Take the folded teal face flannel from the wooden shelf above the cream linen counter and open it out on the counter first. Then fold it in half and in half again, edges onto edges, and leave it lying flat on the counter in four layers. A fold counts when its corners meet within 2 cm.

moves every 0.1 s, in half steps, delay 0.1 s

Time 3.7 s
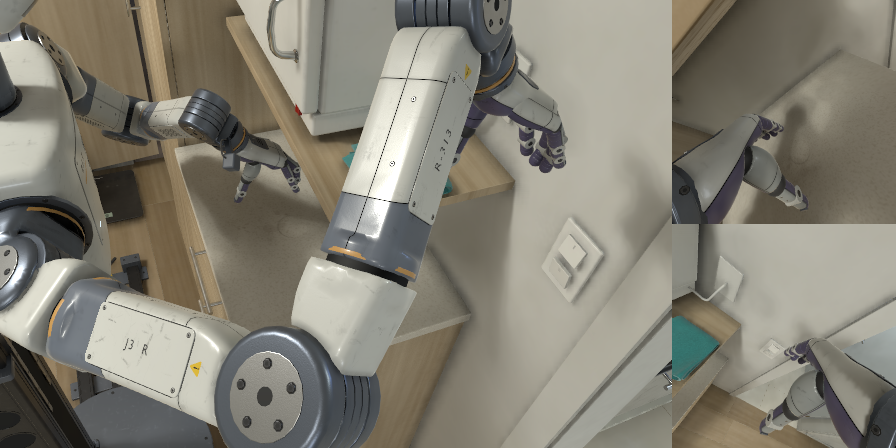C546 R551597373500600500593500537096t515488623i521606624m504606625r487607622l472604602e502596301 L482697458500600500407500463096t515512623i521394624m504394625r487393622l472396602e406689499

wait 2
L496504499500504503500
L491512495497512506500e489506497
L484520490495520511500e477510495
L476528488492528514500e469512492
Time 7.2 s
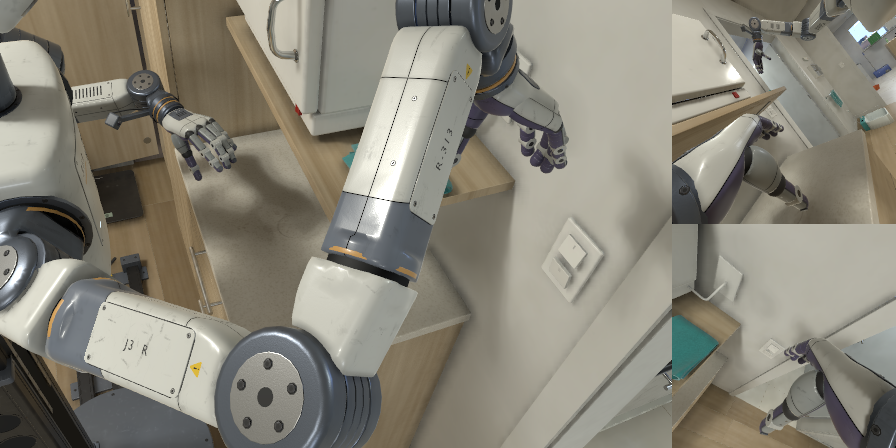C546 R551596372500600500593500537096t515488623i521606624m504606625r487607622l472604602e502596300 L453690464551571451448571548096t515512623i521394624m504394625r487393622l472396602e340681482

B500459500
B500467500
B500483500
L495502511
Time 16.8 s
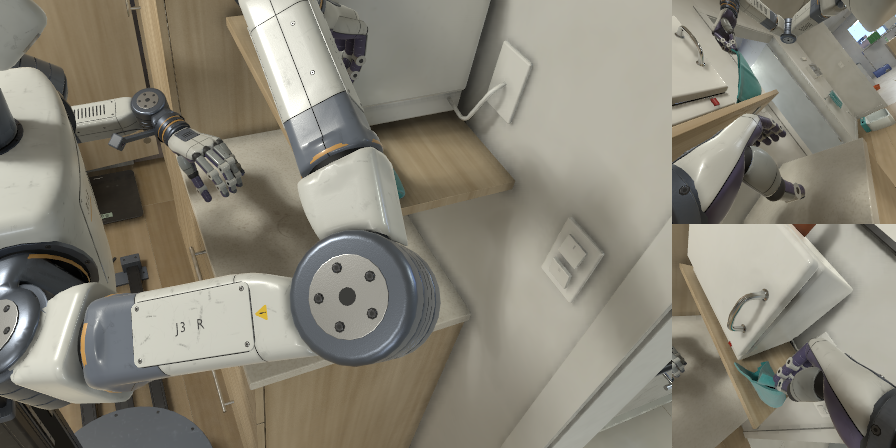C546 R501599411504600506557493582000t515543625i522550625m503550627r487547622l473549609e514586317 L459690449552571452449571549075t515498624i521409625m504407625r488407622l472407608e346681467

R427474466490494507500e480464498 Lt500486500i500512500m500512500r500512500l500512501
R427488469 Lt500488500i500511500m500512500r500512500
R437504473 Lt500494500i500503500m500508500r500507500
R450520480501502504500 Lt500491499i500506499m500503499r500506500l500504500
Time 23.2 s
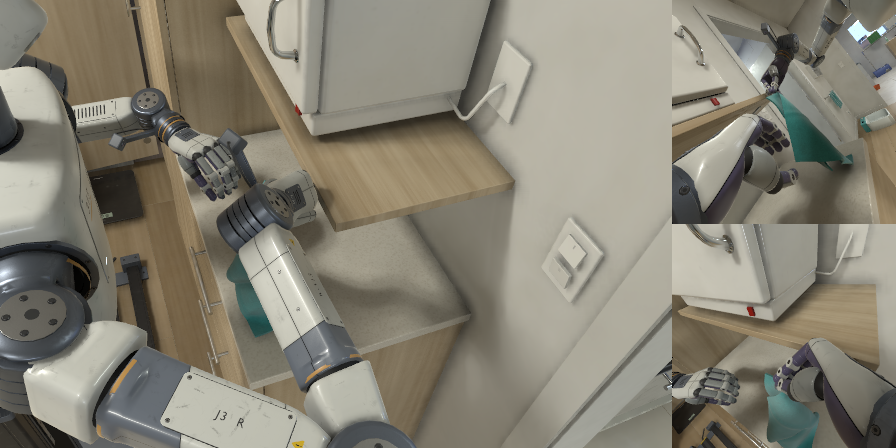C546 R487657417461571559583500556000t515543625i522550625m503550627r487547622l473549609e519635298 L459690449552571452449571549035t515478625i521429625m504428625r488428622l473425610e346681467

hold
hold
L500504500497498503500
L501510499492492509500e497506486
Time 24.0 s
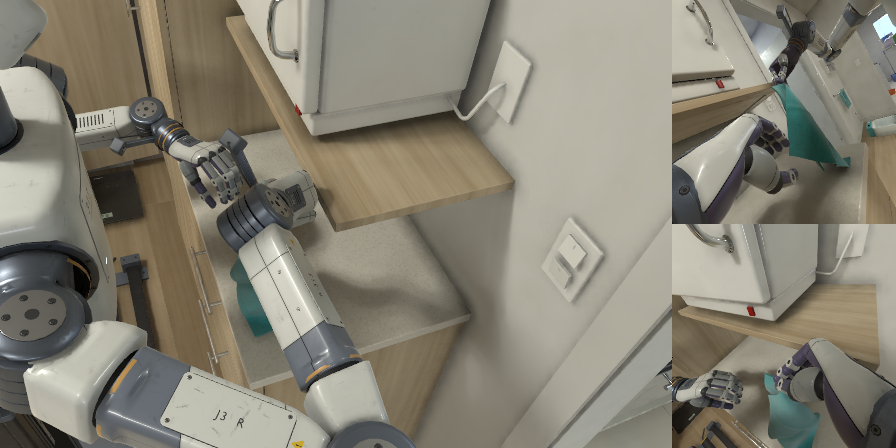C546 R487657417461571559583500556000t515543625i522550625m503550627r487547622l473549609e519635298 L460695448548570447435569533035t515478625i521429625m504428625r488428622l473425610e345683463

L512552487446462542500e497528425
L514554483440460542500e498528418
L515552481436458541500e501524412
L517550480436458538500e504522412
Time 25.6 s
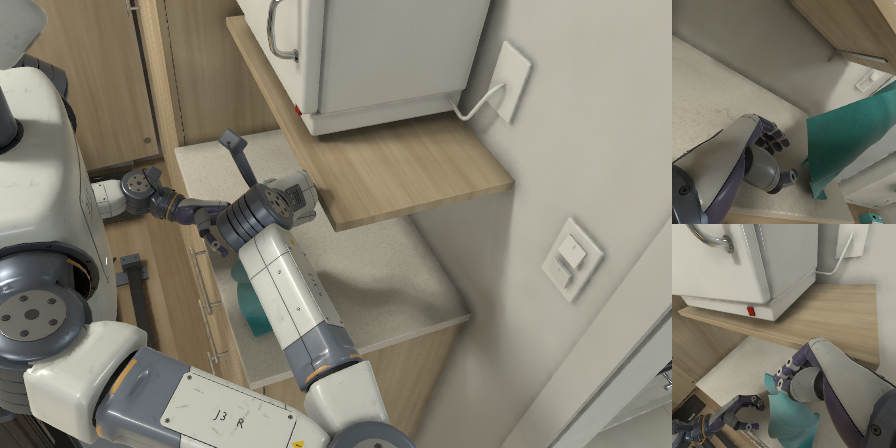C546 R487657417461571559583500556000t515543625i522550625m503550627r487547622l473549609e519635298 L467716439558531425421500439035t515478625i521429625m504428625r488428622l473425610e348693423

hold
L512508484e500502508
L526518467e503504517
L533522457e506506523
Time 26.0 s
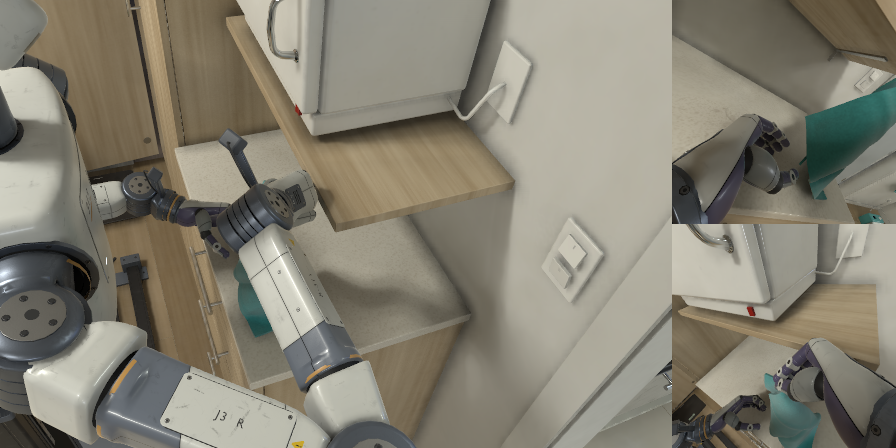C546 R487657416461571559583500556000t515543625i522550625m503550627r487547622l473549609e519635298 L469717437558531425421500439035t515478625i521429625m504428625r488428622l473425610e348693423

L532520458e506506525
L528514463e506504528
L525508466e508504527
L525504468e510508513
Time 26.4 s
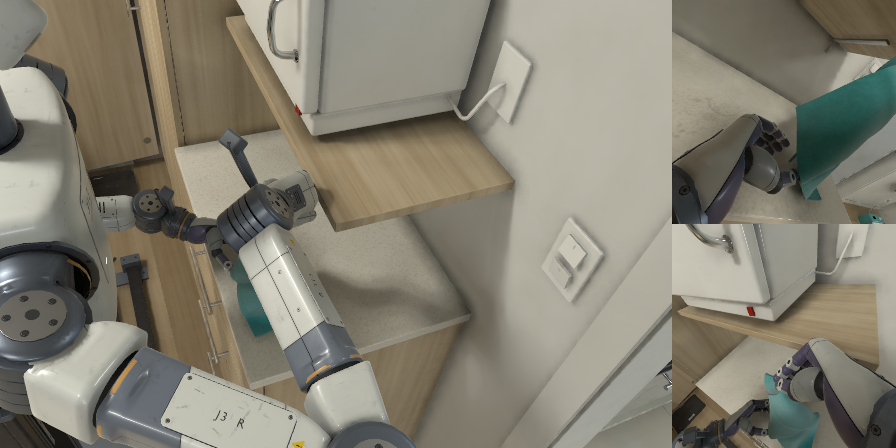C546 R487657416461571559583500556000t515543625i522550625m503550627r487547622l473549609e519635298 L475720429558531425421500439035t515478625i521429625m504428625r488428622l473425610e349695428

L523504470e513510507
L515502481e509506503
Le501502504
hold
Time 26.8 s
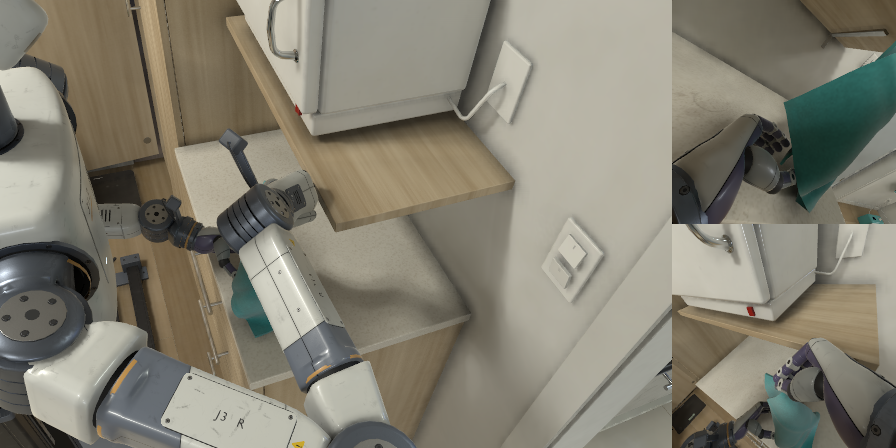C546 R488657416461571559583500556000t515543625i522550625m503550627r487547622l473549609e519635298 L479721424558531425421500439035t515478625i521429625m504428625r488428622l473425610e351696431

L500500500
hold
hold
hold
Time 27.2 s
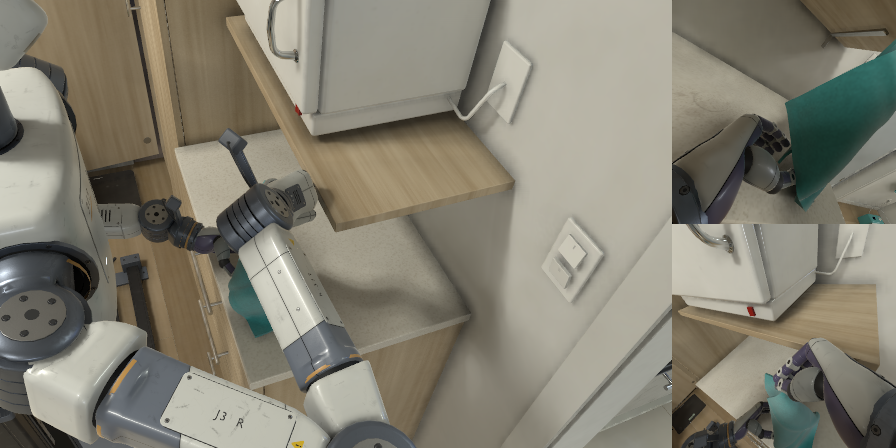C546 R487657417461571559583500556000t515543625i522550625m503550627r487547622l473549609e519635298 L479721424558531425421500439035t515478625i521429625m504428625r488428622l473425610e351696431

hold
hold
hold
hold
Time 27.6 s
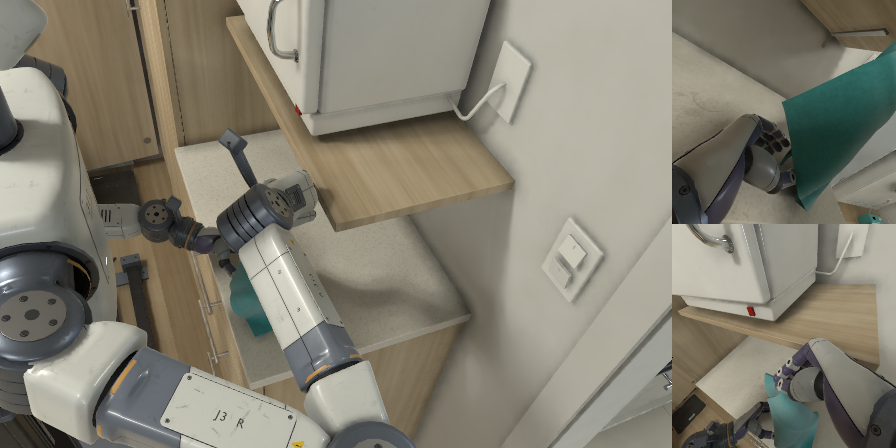C546 R487657417461571559583500556000t515543625i522550625m503550627r487547622l473549609e519635298 L479721424558531425421500439035t515478625i521429625m504428625r488428622l473425610e351696431

hold
hold
hold
hold
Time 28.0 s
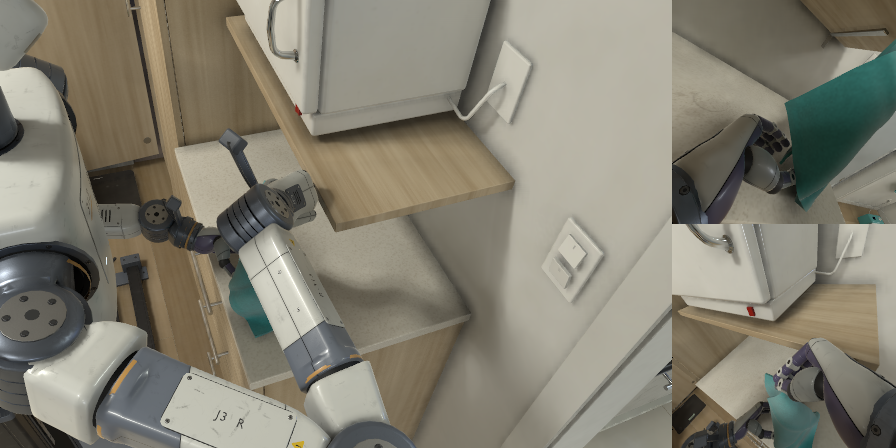C546 R487657416461571559583500556000t515543625i522550625m503550627r487547622l473549609e519635298 L479721424558531425421500439035t515478625i521429625m504428625r488428622l473425610e351696431

hold
hold
hold
hold
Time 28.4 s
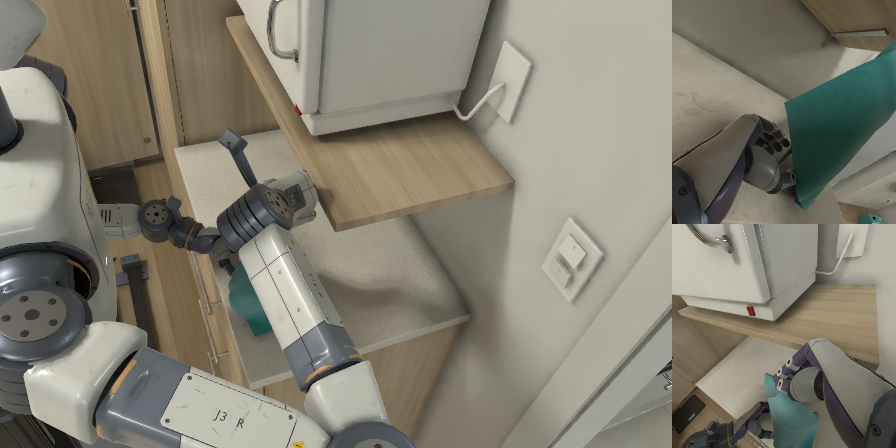C546 R487657416461571559583500556000t515543625i522550625m503550627r487547622l473549609e519635298 L479721424558531425421500439035t515478625i521429625m504428625r488428622l473425610e351696431

hold
hold
L506498494t500495500i500505500m500505500r500505500l500504500e503500503
L510496490e506502506
L515496487t500498500i500502500m500502500r500506500l500505500e509504505
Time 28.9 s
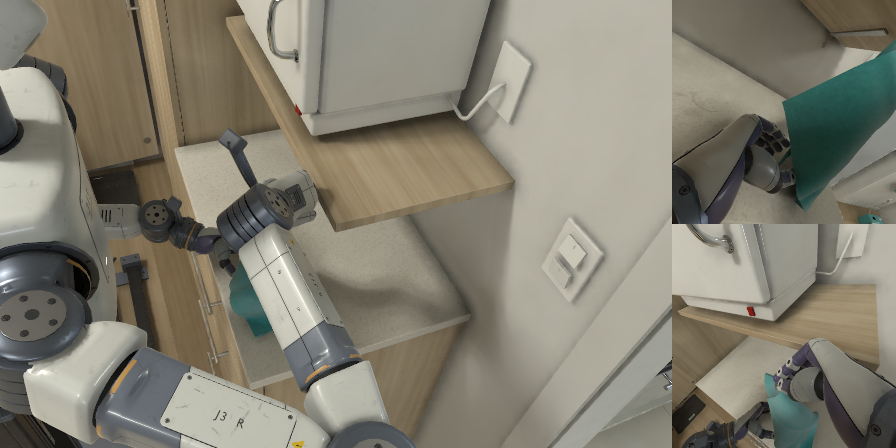C546 R487657417461571559583500556000t515543625i522550625m503550627r487547622l473549609e519635298 L479720423558531425421500439030t515476625i521431625m504431625r488430622l472427610e352696431

L514496488t501493498i500503499m500501499r500506500l500507500e509506505
L510498490t501487497i500506499m500502499e506504503
Lt501482495i500508498m500504499e501502501
Lt501487496
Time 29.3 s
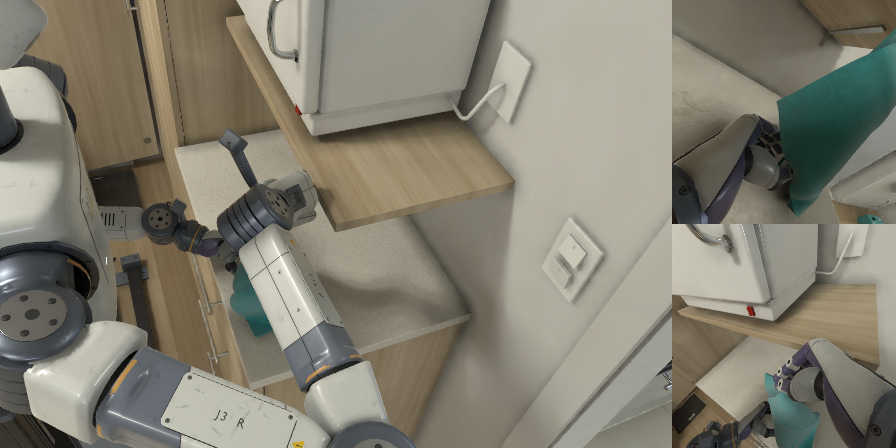C546 R487657416461571559583500556000t515543625i522550625m503550627r487547622l473549609e519635298 L481720421558531425421500439016t516466623i521436625m504433624r488437622l472435610e353697432

Lt501492498i500504499m500503500r500502500l500502500
Li500503499m500503499
Lt500497500m500503500r500502500l500502500
Lt500496499i500504499m500503500r500502500l500502500
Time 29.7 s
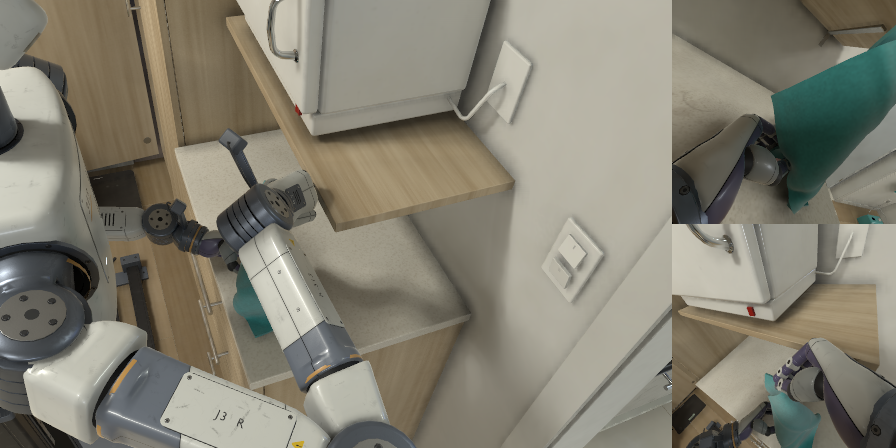C546 R487657416461571559583500556000t515543625i522550625m503550627r487547622l473549609e519635298 L481720421558531425421500439003t516457620i521440624m504437624r488439622l472437610e353697432

Li500505499r500502500l500502500
Lt500496499m500502500r500502500l500502500
Lt500495499i499506499r500502500l500502500
Lt500494498m500502499r500502500l500502500
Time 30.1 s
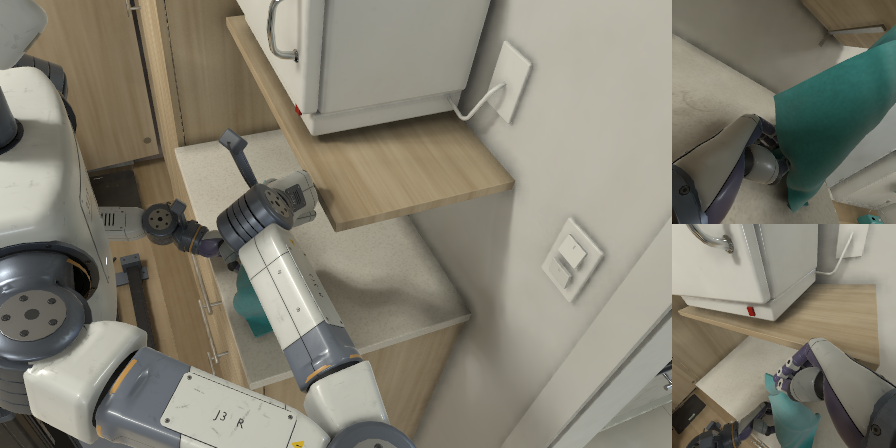C546 R487657416461571559583500556000t515543625i522550625m503550627r487547622l473549609e519635298 L481720421558531425421500439001t516457621i521441624m504440624r488441622l472439610e353697432

Li499507499r500502500l500502500
Lt501493497i500507498m500503499r500502500l500502500
Lm500502500
Li500507497m500502500
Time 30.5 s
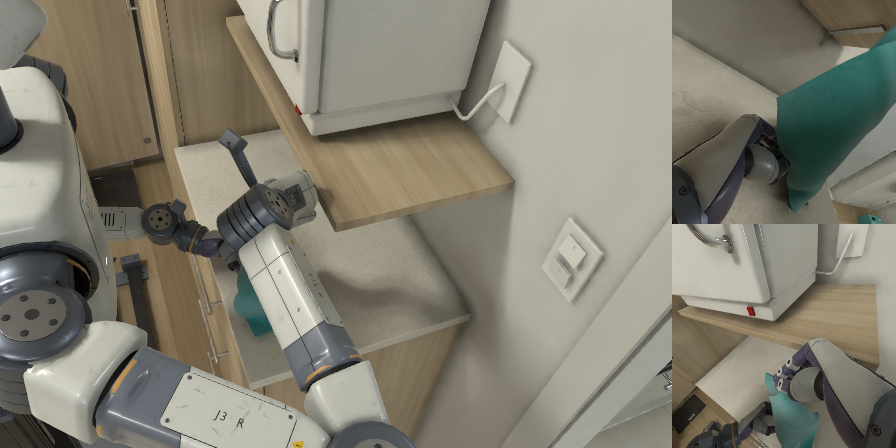C546 R487657416461571559583500556000t515543625i522550625m503550627r487547622l473549609e519635298 L481720421558531425421500439000t516457621i521441625m504442623r488444622l472441610e353697432

Lr500501500l500501500
hold
hold
hold
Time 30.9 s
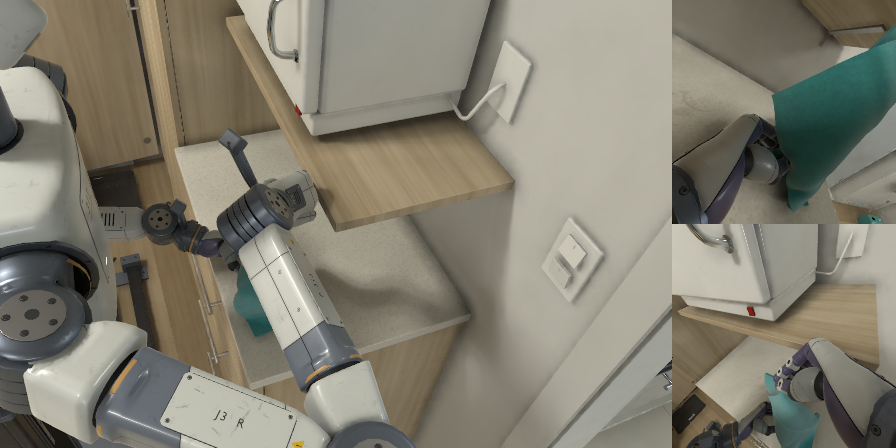C546 R487657416461571559583500556000t515543625i522550625m503550627r487547622l473549609e519635298 L481720421558531425421500439000t516456621i521441625m504442624r488445622l472443610e353697432

hold
hold
hold
hold
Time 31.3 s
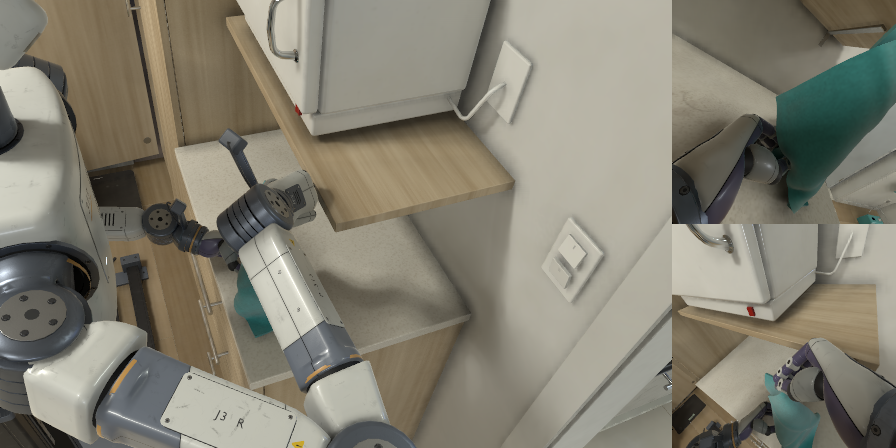C546 R487657416461571559583500556000t515543625i522550625m503550627r487547622l473549609e519635298 L481720421558531425421500439000t516456621i521441625m504442624r488445622l472443610e353697432

hold
hold
L499494518506502503500
L498488537510506507500
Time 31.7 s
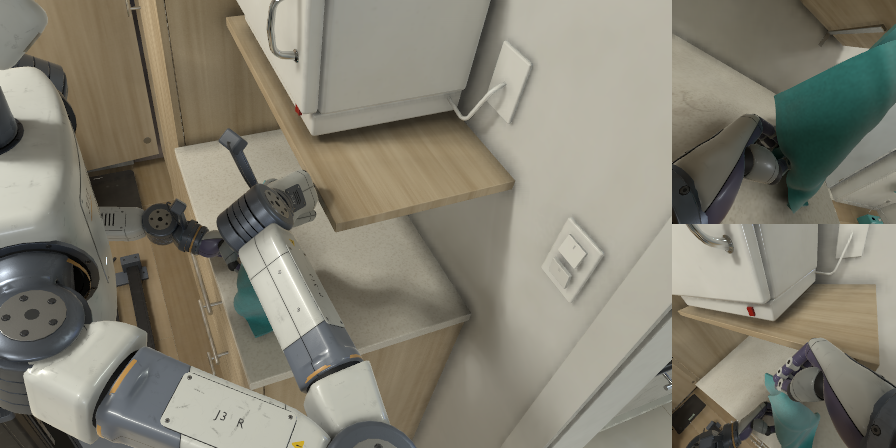C546 R487657416461571559583500556000t515543625i522550625m503550627r487547622l473549609e519635298 L481720421558531425421500439000t516456621i521441625m504442624r488445622l472443610e353697432

L498482551511508508500
L497480550511510508500i500508498
L497472550513510510500
L495468545516510510500
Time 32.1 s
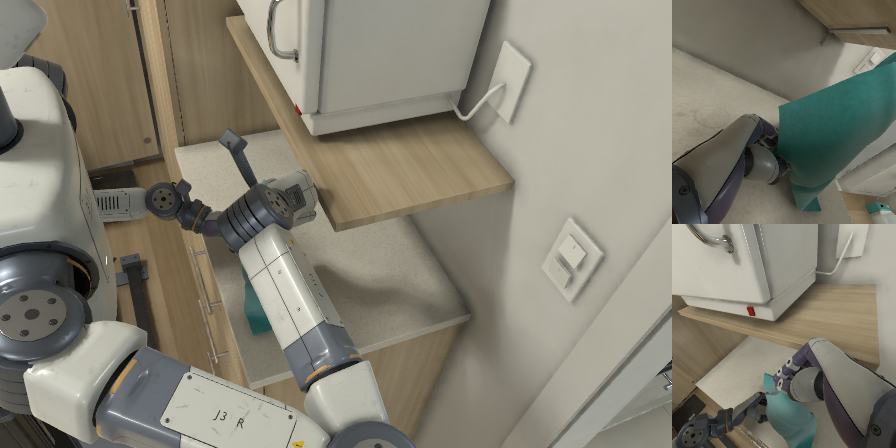C546 R487657417461571559583500556000t515543625i522550625m503550627r487547622l473549609e519635298 L481717431552540424417500444000t516457621i521441625m504442624r488445622l472443610e354697438

L497460544517510511500t500492497m500502499
L495454543520512511500t500491497r500501500l500501500
L495450543519512512500m500502500
L495452540517510511500
